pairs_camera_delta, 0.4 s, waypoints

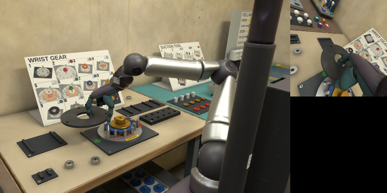R -164 72 906, -8 93 35, -96 -17 22, 51, tips 15 14 124, 24 79 126, 7 80 126, -10 42 56, -22 42 51. Base. Camera 1338, 5 -94 -34

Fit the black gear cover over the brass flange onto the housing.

position x=+96 y=-14 z=+40 rotation rx=+0.0 ry=-8.4 rz=-2.8 grip=-15 thumb thumb_x=+4 thumb_y=+41 thumb_z=-12 index index_x=-2 index_y=-21 index_z=-4 middle middle_x=-1 middle_y=-22 middle_z=-6 ring ring_x=+0 ring_y=-1 ring_z=+1 little little_x=+0 little_y=+0 little_z=+0 | base forward=+0 left=+0 turn_left=+0.0
